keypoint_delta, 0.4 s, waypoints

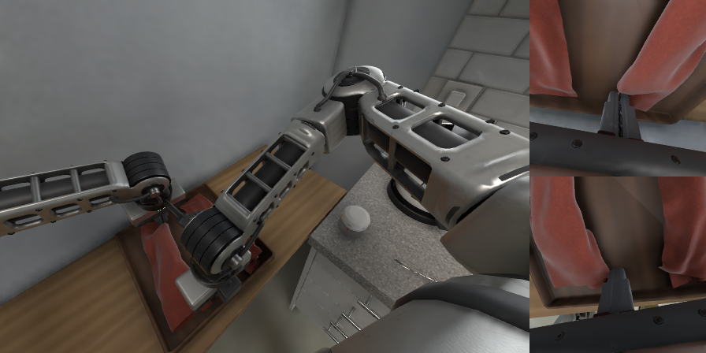R -94 430 119, -16 99 1, 70 10 71, 0. L -263 427 278, -30 93 19, -70 -9 -71, 2. Base. Head -22 45. Camera 449, 0 71 71, 100 0 0

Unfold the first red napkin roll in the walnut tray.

R504501504502501503502501503 L499503500498500495504500502 B500500500 E500500
